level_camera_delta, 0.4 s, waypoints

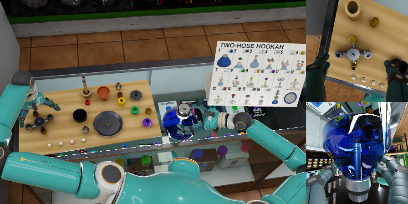R 210 1104 634, -86 42 29, -31 2 -95, 93, tips 0 -53 146, 12 63 147, -12 50 147. L -377 1109 621, 1 100 0, 88 -1 47, 126, tips 0 75 145, 12 -74 147, -12 -74 147. Base. Camera 1190, 6 84 54, 100 -7 0

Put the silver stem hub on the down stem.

R499507500499499499485t500519500i500486502m500485500 L488513501501495501500i500500500m500500500 B500500500
